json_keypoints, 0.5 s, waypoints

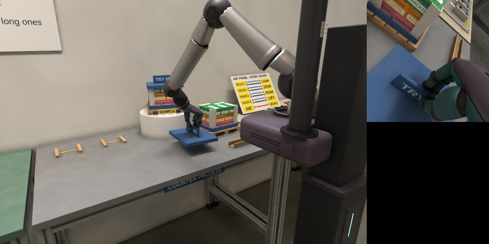R 501 120 919, 0 0 -100, 0 -100 0, 0, tips 15 39 124, 24 55 125, 5 54 125, -10 42 56, -22 42 51. Base. Camera -390 695 1275, 82 -48 -29, -51 -86 -3
{"arm": {"points": [500.3, 119.8, 1039.3, 500.6, 130.1, 919.3, 500.5, 109.9, 919.3], "thumb": [15.2, 39.0, 124.4], "index": [23.6, 54.8, 125.4], "middle": [5.4, 53.6, 125.4], "ring": [-10.5, 41.9, 56.1], "little": [-22.0, 42.3, 51.1]}, "base": [0.0, 0.0, 0.000]}

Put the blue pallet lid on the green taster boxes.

{"arm": {"points": [499.8, 119.4, 1043.7, 499.8, 129.3, 923.7, 499.7, 109.3, 923.7], "thumb": [16.1, 64.0, 113.4], "index": [21.4, 41.7, 119.5], "middle": [5.4, 39.6, 117.4], "ring": [-10.7, 42.1, 56.0], "little": [-21.2, 41.5, 51.6]}, "base": [0.0, -0.2, 0.000]}
